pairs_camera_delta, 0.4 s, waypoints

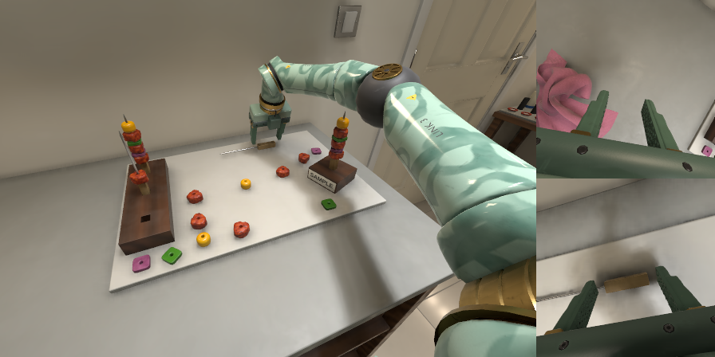R -5 -130 732, -11 56 82, 94 -21 27, 76. L -548 58 170, -28 50 82, 74 -42 52, 44. Base. Head -37 39. Camera 402, 0 -78 -62

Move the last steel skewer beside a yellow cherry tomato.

R: position x=+0 y=+9 z=+7 rotation rx=+0.0 ry=+0.0 rz=+0.0
